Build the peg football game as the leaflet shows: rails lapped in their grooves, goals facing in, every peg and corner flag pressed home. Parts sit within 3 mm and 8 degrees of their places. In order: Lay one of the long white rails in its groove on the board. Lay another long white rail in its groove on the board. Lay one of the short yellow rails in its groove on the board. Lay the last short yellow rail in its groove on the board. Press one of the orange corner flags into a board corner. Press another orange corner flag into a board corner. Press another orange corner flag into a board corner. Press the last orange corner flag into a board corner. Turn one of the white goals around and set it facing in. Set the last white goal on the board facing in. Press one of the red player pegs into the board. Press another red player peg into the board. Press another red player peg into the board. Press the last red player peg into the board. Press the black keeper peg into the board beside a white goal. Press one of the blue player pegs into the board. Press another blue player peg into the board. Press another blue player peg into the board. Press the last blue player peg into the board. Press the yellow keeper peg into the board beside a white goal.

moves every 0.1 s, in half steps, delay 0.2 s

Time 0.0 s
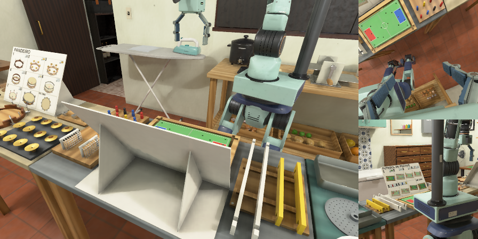C530 R513536478500600500421500561138e598445482

hold
B500499501
B501495502
B503490505
B504486507
B505482510
B507477512
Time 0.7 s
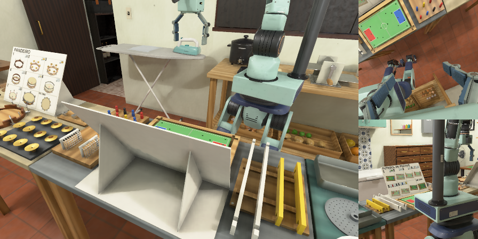C530 R510536478500600500420500560138e595445484

B508473513
B509470515
B509468517
B510466518
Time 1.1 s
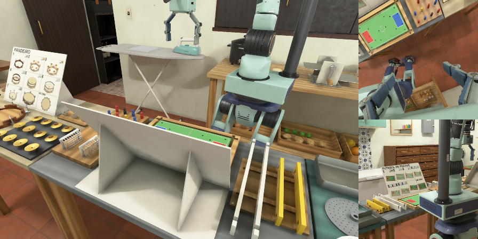C530 R500536479500600500418500557138e583445488

B510465518
B511463519
B511463520
B511463519
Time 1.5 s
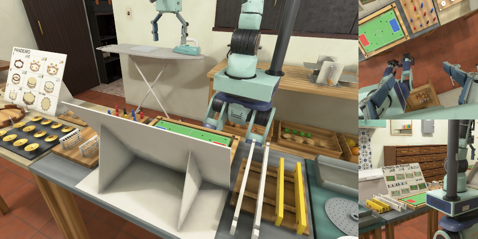C530 R486536479500600500415500553138e568445492

B510464518
B510466518
B510468517
B509470515
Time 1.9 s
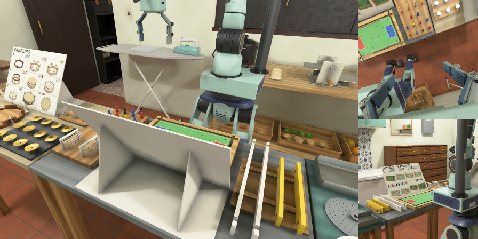C530 R470536478500600500412500548138e551445496

B507473514
B506477512
B506481510
B505485508
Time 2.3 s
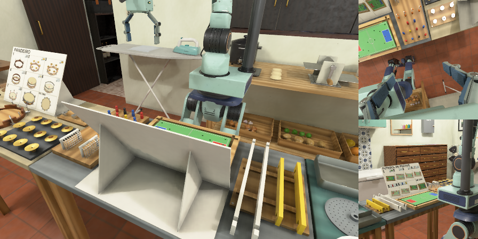C530 R457536477500600500410500543138e539445499

B503489506
B501494503
hold
hold
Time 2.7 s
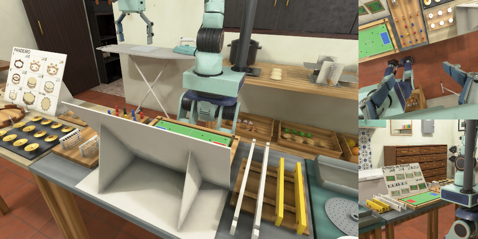C530 R452536476500600500409500542138e534445499

R506502494500500500495
R511506487500500500490
R520514472
R529520459500500500496
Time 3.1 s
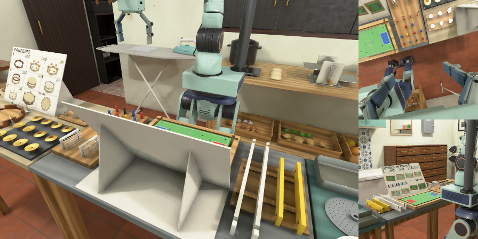C530 R453536475500600500409500542134e534445500

R542528450
R550532443500500500496
R554534438
R554534434499498498496
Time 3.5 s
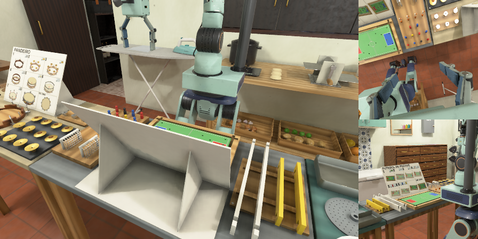C530 R460541466500600500409499542121e536446503

R553534432
R553536432497500499496
R549534434
R547532435499500498496
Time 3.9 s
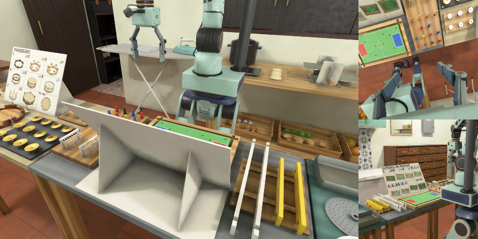C530 R472549452500600501409499541111e535445501

R550532431
R551534433498498501496
R554534434
R554534434499500498497
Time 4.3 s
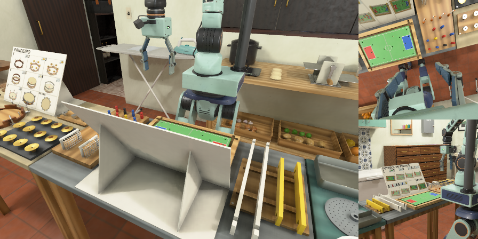C530 R483556437500600501409499541101e533445494

R553534432
R553534432497500499495
R553534436
R552534439497498499496
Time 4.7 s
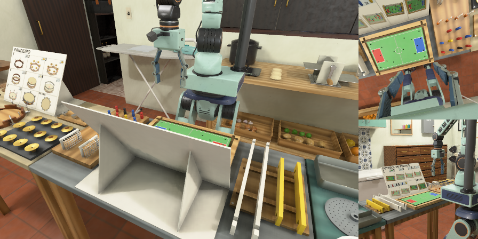C530 R495564423500600501409499541092e532444483

R544528444
R535522454499500498497
R523514468
R514508480
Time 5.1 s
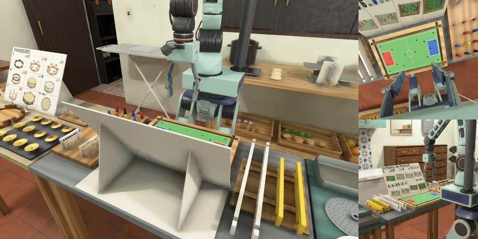C530 R505571410499600501408499540081e532445471

R507504491
hold
R500500500
hold
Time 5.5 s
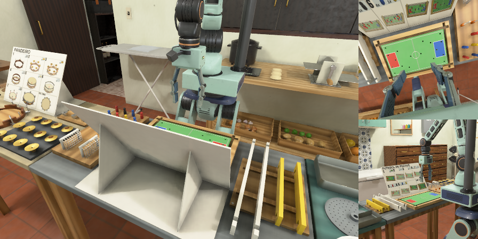C530 R508572407500600501408500540080e532446469

hold
hold
R509502492500500500494
R524504481500500500488
R543508467
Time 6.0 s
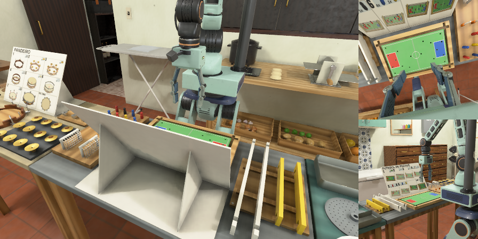C530 R509572406500600500409500540079e532446468

R561512457500500500495
R573514450e523508463
R576512448498498501496
R578512447
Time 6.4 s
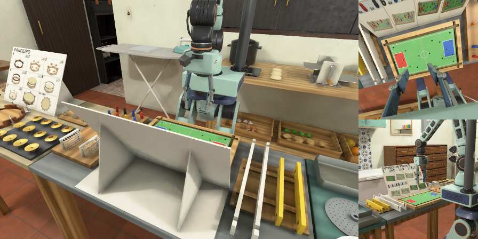C530 R521575398500600501409500541062e535447462

R574514449499500498495
R572516448
R572516448499500498495
R572516448
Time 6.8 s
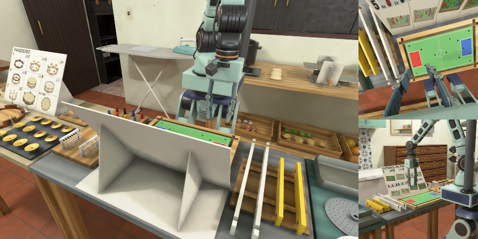C530 R538578386499600501408499540051e540451452

R572516448497500499496
R569514452
R567512456500500500495
R550508466
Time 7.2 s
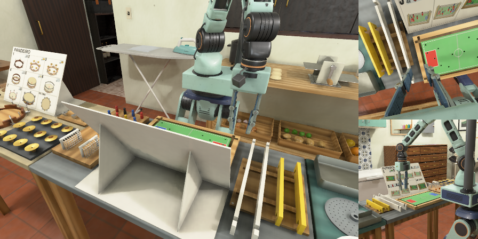C530 R553581376499600500408499540040e547456443

R531506477
R513502490
hold
R500500500
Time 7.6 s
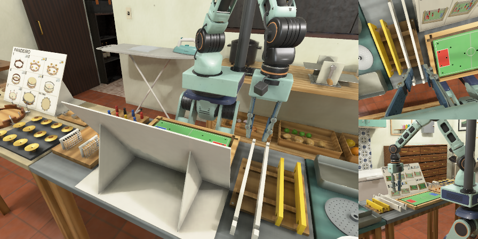C530 R561583370499600501408499540034e550459438

hold
R499500498499500498503
R496504493499500498503
R492510486500500500495
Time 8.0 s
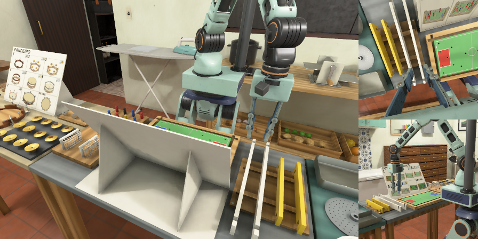C530 R561583370500600500408500540037e550459439

R487520475
R482526466500502500500
R478528459
R475526457
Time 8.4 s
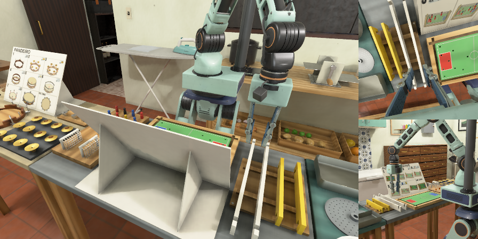C530 R559586365500600501409500540032e550462433

R477528458498502501500
R480530458498502501496
R483538464
R483546471497502499496
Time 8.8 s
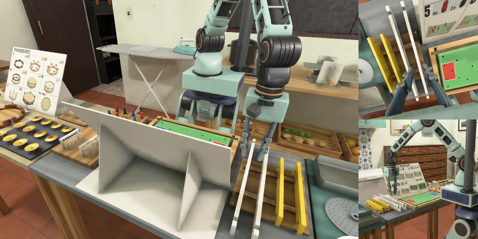C530 R554593356500600500409499541031e549469425

R490550483
R496552493
R500540500
R501524502
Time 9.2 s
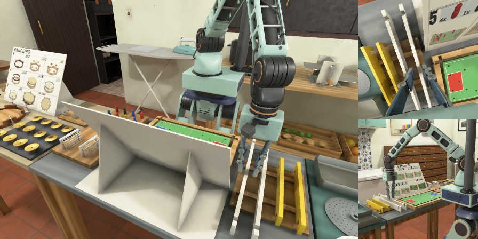C530 R552603352500600500409500542027e548476418

R501510502
R500504500500500500503
R500500500
R500500500500500500496
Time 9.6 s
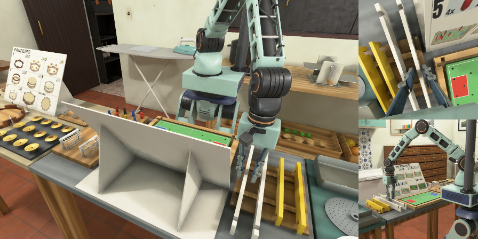C530 R552607352500600500409500542030e548477417

hold
hold
hold
R501498502500500500496
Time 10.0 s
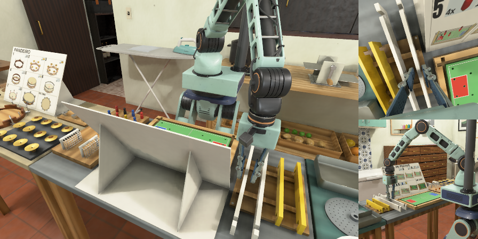C530 R552607352500600500409500542026e548477417

R499498503500500500492
hold
R499500503
R499500503503500501482
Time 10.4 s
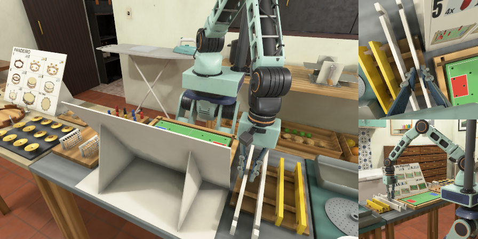C530 R552606352500600499409500542018e548477417

hold
hold
hold
hold
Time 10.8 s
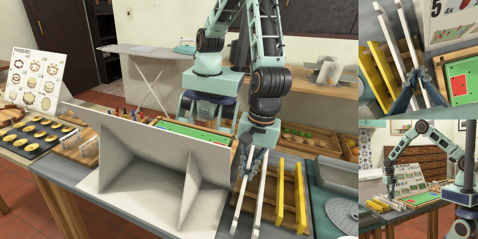C530 R551606353500600501409499542009e549477417

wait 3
R500496500
R500490500
R500484500
R500476500
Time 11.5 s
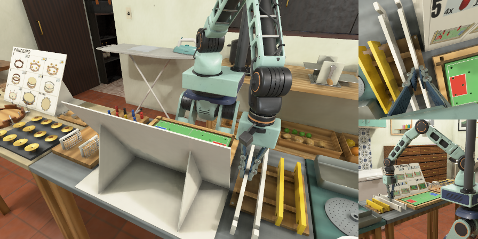C530 R551606353500600501409499542009e548477417

R503466501
R501458502500498500500
R498452508500490500500
R495454519500482500500
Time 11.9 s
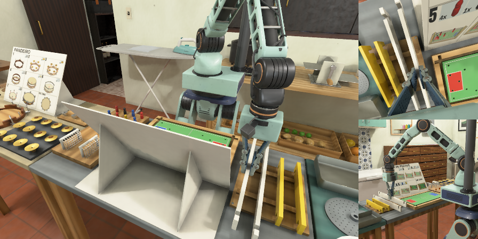C530 R552599353500600500409500542009e548473421

R491466528500478500500
R490480534500474500500
R488490535502472499500
R490494534502472499500
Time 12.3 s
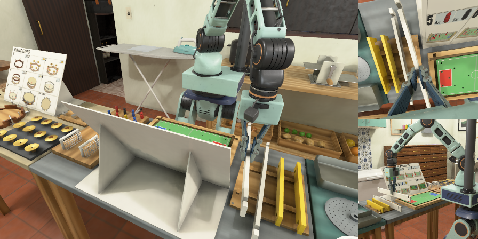C530 R550591358500600500404500527009e545466427

R490498534500472500500
R488498535500470500500
R487498533503472501500
R486500531503472501500
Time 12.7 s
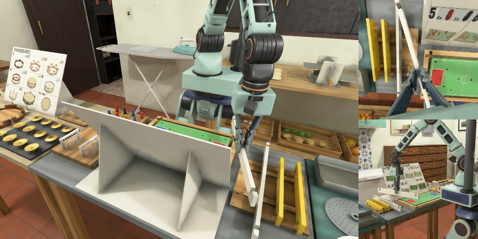C530 R548590366500600500400500504009e542462432

R484500528500472500500
R479498527500472500500
R474498527500472500500
R472500523500472500500
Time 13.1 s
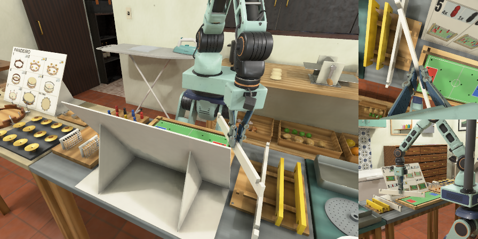C530 R544590372500600500401500483009e538460435

R463502520502472499500
R458504515502472499500
R458502515500472500500
R459500517500472500500
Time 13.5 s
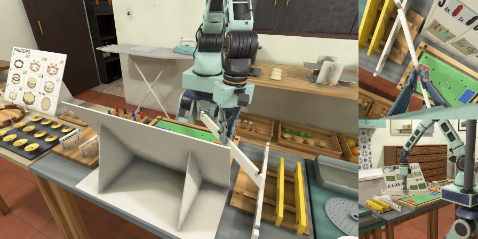C530 R536591377500600500407500462009e533458437

R458502515501472502500
R457504514501472502500
R457502514500472500500
R458502515500472500500
